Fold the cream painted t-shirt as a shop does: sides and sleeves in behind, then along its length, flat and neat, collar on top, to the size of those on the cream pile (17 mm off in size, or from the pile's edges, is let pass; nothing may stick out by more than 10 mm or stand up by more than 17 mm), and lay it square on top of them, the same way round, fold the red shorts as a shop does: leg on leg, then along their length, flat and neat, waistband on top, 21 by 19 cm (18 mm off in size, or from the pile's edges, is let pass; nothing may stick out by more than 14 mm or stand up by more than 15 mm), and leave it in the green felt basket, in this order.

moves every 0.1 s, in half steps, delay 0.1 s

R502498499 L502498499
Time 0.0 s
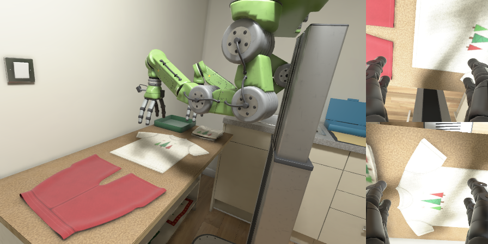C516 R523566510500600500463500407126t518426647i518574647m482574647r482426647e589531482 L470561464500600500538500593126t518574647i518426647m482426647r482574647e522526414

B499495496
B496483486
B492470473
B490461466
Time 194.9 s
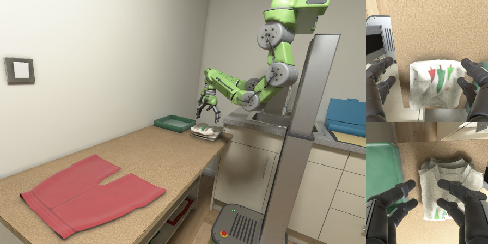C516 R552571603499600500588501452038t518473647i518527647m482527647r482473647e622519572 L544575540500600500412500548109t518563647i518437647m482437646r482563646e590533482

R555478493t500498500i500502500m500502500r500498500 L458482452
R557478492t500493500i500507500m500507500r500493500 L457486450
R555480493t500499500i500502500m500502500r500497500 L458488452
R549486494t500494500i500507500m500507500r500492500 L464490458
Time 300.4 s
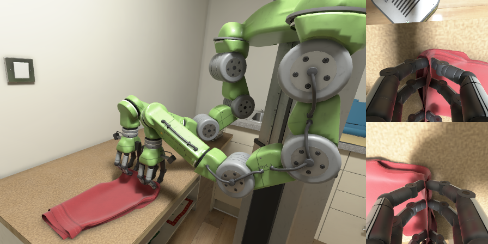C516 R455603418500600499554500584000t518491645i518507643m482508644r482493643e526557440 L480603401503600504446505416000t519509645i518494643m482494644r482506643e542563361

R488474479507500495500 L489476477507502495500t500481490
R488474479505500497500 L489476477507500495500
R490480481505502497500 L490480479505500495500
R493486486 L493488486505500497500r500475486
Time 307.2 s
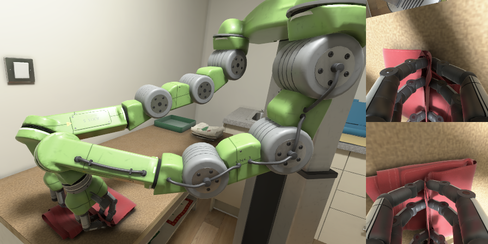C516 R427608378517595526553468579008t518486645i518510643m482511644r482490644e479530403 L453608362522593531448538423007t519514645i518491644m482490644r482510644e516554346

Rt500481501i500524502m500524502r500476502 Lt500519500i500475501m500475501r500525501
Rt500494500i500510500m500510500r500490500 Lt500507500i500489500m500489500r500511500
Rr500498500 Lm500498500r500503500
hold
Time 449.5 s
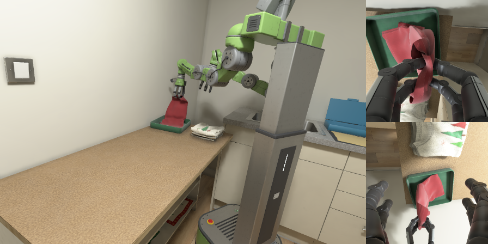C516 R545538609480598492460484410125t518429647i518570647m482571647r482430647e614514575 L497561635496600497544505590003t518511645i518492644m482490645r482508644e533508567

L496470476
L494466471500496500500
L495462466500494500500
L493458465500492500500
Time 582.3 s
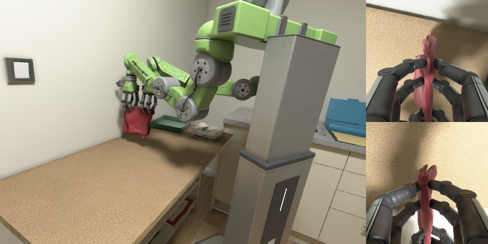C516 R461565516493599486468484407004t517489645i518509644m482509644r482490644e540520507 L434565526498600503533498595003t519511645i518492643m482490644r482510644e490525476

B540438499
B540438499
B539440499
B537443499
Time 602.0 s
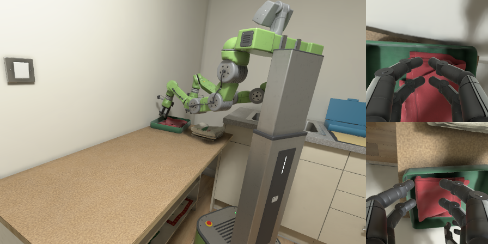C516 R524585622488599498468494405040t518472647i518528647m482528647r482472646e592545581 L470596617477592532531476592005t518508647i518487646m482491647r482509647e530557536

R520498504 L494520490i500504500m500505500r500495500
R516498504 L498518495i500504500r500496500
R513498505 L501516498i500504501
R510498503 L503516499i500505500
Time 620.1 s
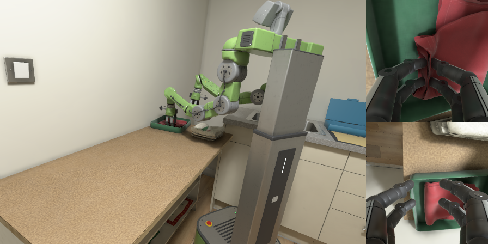C516 R527585624488599498468494406040t518472647i518528647m482528647r482472646e594546582 L488608597509595529531469590001t518509645i518493644m482491644r482508645e535564523

hold
hold
hold
L503496499499500502500t500483491i500524486m500525486r500475485
Lt500498497i500506496m500507495r500493495
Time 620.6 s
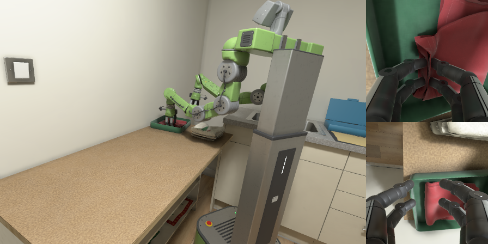C516 R527585624488599498468494406040t518472647i518528647m482528647r482472646e594546582 L488608597509595530531469590001t518509645i518493644m482491644r482508645e535564523

L503498499496500503500t500515501i500484502m500486501r500515501
L504498497494500503500t500521502i500476503m500478502r500523502
L503498499492500502500t500522502i500473503m500475503r500525502
L503498499491500504500t500511501i500485502m500485502r500515502
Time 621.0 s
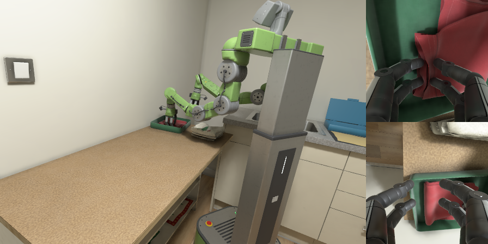C516 R527585624488599498468494406040t518472647i518528647m482528647r482472646e594546582 L488608597507596527531472591032t518526646i518478646m482478645r482523646e535563524

L501496498489500503500t500502500i500495500m500495500r500505500
L502496496488500505500
L502496496488500505500i500501500m500501500r500499500
L503496499488500505500
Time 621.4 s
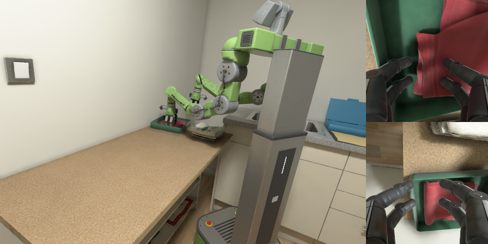C516 R527585624488599498468494406040t518472647i518528647m482528647r482472646e594546582 L488608596504598519532480593047t518531646i518468646m482469646r482532646e535561527

L503496499489500503500
L504496497489500503500
L502496496491500504500
L501494498491500504500
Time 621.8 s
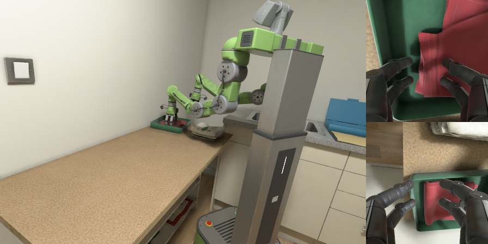C516 R527585624488599498468494406040t518472647i518528647m482528647r482472646e595546582 L488607596502599512532487594046t518531646i518469647m482469646r482531647e534560529

L501494498491500504500
L501494498492500502500
L504492497492500502500
L502492496
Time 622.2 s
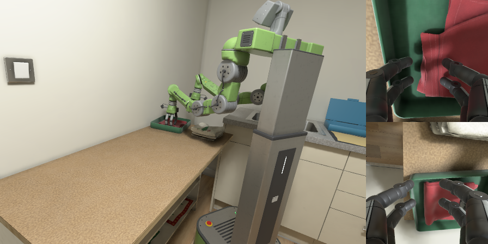C516 R527585624488599498468494406040t518472647i518528647m482528647r482472646e595546582 L488607595500600506532494595046t518531646i518469647m482469646r482531647e534558531

L503490499496500503500
L504488497496500503500
L503482499496500503500
L501480498496500503500
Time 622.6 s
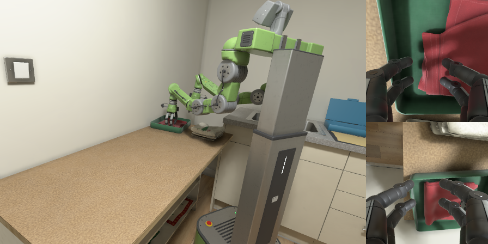C516 R527585624488599498468494406040t518472647i518528647m482528647r482472646e595546582 L488605595498600503532498595046t518531646i518469647m482469646r482531647e534556532

L503478499498500504500
L503478499
L503474504503500504500
L501470507505500503500
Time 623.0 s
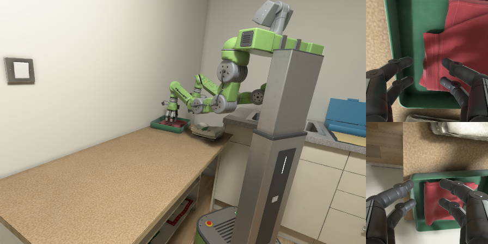C516 R527585624488599498468494406040t518472647i518528647m482528647r482472646e595546582 L488600595496600502532500595046t518531646i518469647m482469646r482531647e534554533

L501468510505500503500
L500468512505500503500
L502474517505500503500
L503478520
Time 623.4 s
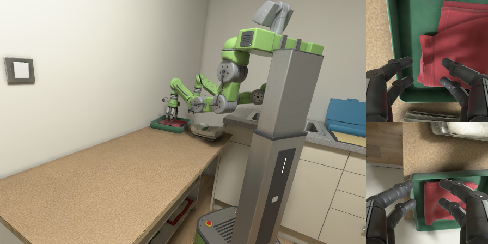C516 R527585624488599498468494406040t518472647i518528647m482528647r482472646e595546582 L487595597494600505532497595046t518531646i518469647m482469646r482531647e534553533

L503482520502500501500
L503484520502500501500
L504490518
L504492514502500501500
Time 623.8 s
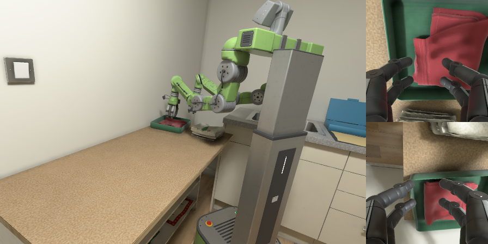C516 R527585624488599498468494406040t518472647i518528647m482528647r482472646e595546582 L487591602494600507532496595046t518531646i518469647m482469646r482531647e533550537

L504494509
L503494506
hold
hold
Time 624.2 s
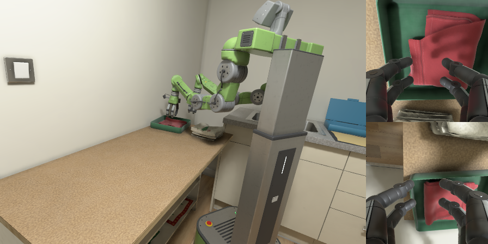C516 R527585624488599498468494406040t518472647i518528647m482528647r482472646e595546582 L488590604493600507532495595046t518531646i518469647m482469646r482531647e533550538

hold
Lt500495500i500505500m500505500r500495500
L504500497
L504504497501498498500i500505500m500505500r500495500
L504506497t500496500i500505500m500505500r500495500
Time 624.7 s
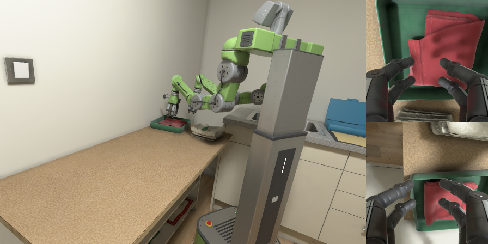C516 R527585624488599498468494406040t518472647i518528647m482528647r482472646e595546582 L488591604493600507532495595038t518527646i518473647m482473646r482527647e533550538

L504510497503500499500t500496500i500505500m500505500r500495500
L506514497503500499500t500496500i500505500m500505500r500495500
L506516497502500496500t500496500i500505500m500505500r500495500
L506518497t500496500i500505500m500505500r500495500
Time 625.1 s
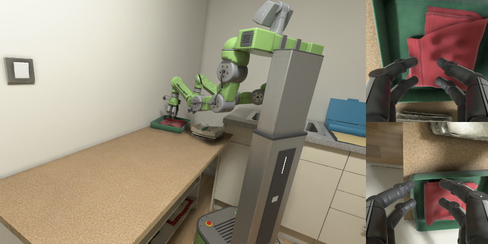C516 R527585624488599498468494406040t518472647i518528647m482528647r482472646e595546582 L488594604495599509531493595027t518522646i518479647m482479646r482521647e533552537

L507522495502500496500t500496500i500505500m500505500r500495500
L507528495t500496500i500505500m500505500r500495500
L506526494501500498500t500496500i500505500m500505500r500495500
L507524495501500498500t500496500i500505500m500505500r500495500
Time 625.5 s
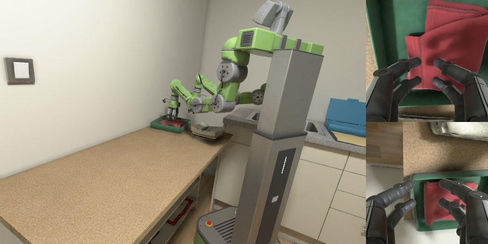C516 R527585624488599498468494406040t518472647i518528647m482528647r482472646e595546582 L489600603497600509531492595016t518517646i518484647m482484646r482516647e534555535

L506520494501500498500t500496500i500505500m500505500r500495500
L505518496501502498500t500496500i500505500m500505500r500495500
L504512497t500496500i500505500m500505500r500495500
L504508497499500497500t500496500i500505500m500505500r500495500
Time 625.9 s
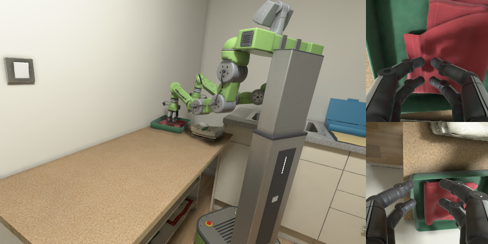C516 R527585624488599498468494406040t518472647i518528647m482528647r482472646e595546582 L490603602499599510532491594007t518512646i518489647m482489647r482511647e534557534

L502504496t500496500i500505500m500505500r500495500
Lt500496500i500505500m500505500r500495500
L501502498t500496500
L503504499t500499500i500502499m500502499r500498499
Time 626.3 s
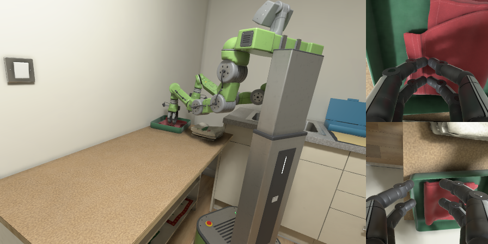C516 R527585624488599498468494406040t518472647i518528647m482528647r482472646e595546582 L490604602500600510531491595000t518508647i518494647m482493647r482507647e534557534

L503510499t500493497i500512495m500512495r500488495
L504514497t500496498i500507497m500508497r500492497
L502518496
L501518494r500493497
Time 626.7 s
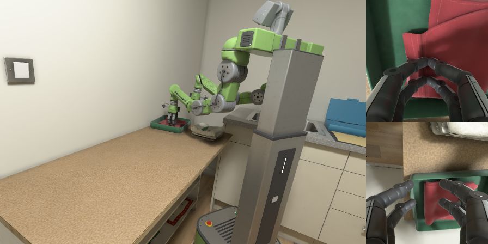C516 R527585624488599498468494406040t518472647i518528647m482528647r482472646e595546582 L490607602500600509531491595000t518507647i518495647m482494647r482506647e534558534

L499514493t500492497i500512495m500512494r500487494
L499508490t500484491i500524486m500525485r500475485
L498504487t500476485i500534476m500535475r500464475
L497504485i500534476m500535476
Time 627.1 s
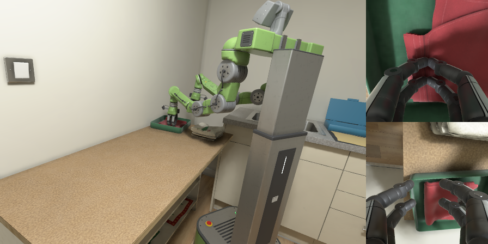C516 R527585624488599498468494406040t518472647i518528647m482528647r482472646e595546582 L489610601500600510531491595000t518506646i518496647m482495647r482505647e534559533

L498504483t500477486r500465476
L498502483m500534477
L498500483
L497500485
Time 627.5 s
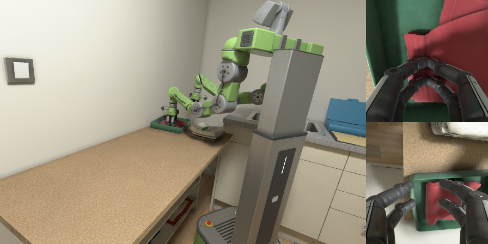C516 R527585624488599498468494406040t518472647i518528647m482528647r482472646e595546582 L488611597500600510531491594000t518506646i518496646m482496646r482505647e535561530

L496500486
L498500487
L499500490
L499500493
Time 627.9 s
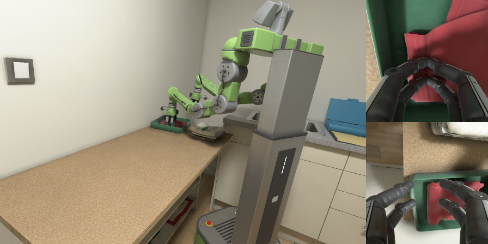C516 R527585624488599498468494406040t518472647i518528647m482528647r482472646e595546582 L487611595500600510531491594000t518506646i518496646m482496646r482505647e535561529

hold
L504500497
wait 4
L501496498
L501494498
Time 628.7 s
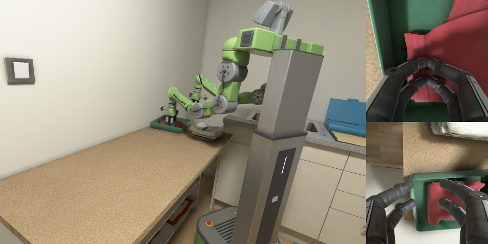C516 R527585624488599498468494406040t518472647i518528647m482528647r482472646e595546582 L487611595500600510531491595000t518506646i518496646m482496646r482505647e535561529

L503490499
L503486499
L503480499
L501478498
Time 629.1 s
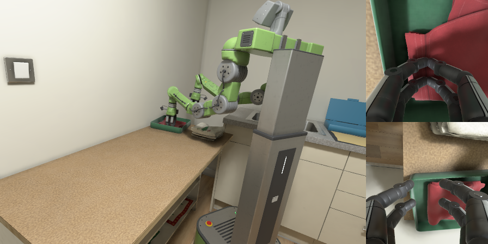C516 R527585624488599498468494406040t518472647i518528647m482528647r482472646e595546582 L487609595500600509531491595000t518506646i518496646m482496646r482505647e535560529

L503478499
L503478499
L502476501
L501476507501500503500t500480488i500530480m500530480r500469479
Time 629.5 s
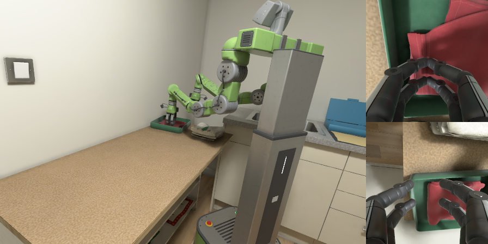C516 R527585624488599498468494406040t518472647i518528647m482528647r482472646e595546582 L487605595499600510531491595000t518506646i518496646m482496646r482505647e535559529

L498474517503500504500t500487493i500521488m500521488r500478487
L494474528503500506500t500495497i500511494m500511494r500488494
L491474536505498507500t500500499i500502498m500503498r500496498
L490476543506498510500t500500499m500503498r500497498
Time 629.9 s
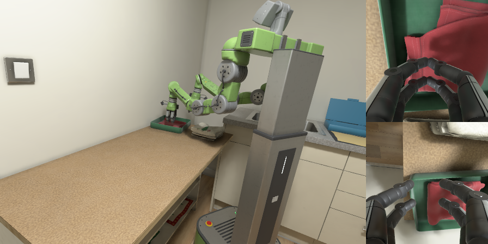C516 R527584624488599498468494406040t518472647i518528647m482528647r482472646e595546582 L486600599496599511532490594000t518507646i518496646m482495646r482506647e533556533

L490478547508500511500m500503498
L491482550509500509500
L493488551507498508500
L496494553505498507500
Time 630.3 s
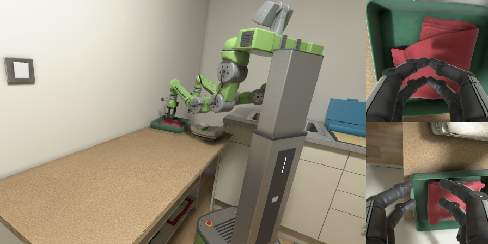C516 R527585624488599498468494406040t518472647i518528647m482528647r482472646e595546582 L483596609490598516531488594000t518508646i518495646m482494646r482506646e532554538

L498496558506500506500
L498496563506500506500
L498496565506500506500
L500496562506498506500
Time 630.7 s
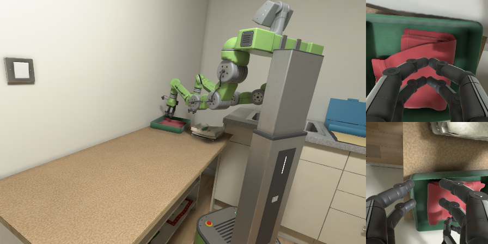C516 R527585624488599498468494406040t518472647i518528647m482528647r482472646e595546582 L482596622486597518531487594000t518508646i518495646m482493646r482506646e530550547

L502496558506498506500i500503499r500497498
L503498545
L502500533504500502500
L505508521
